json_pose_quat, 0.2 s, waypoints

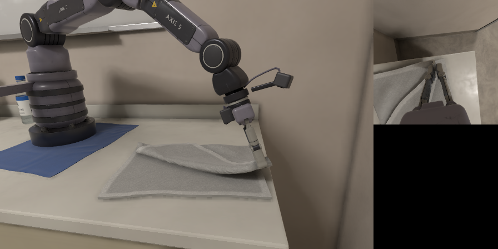R 628 -241 63, 36 -14 -92, 11 -98 19, 4. Camera 593 -648 252, -22 93 -29, 97 22 -5
{"arm": {"position": [0.628, -0.241, 0.063], "rotation": [0.083, 0.978, 0.070, 0.178], "gripper": 0.004}}

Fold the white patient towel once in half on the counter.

{"arm": {"position": [0.632, -0.259, 0.028], "rotation": [0.088, 0.977, 0.069, 0.180], "gripper": 0.000}}
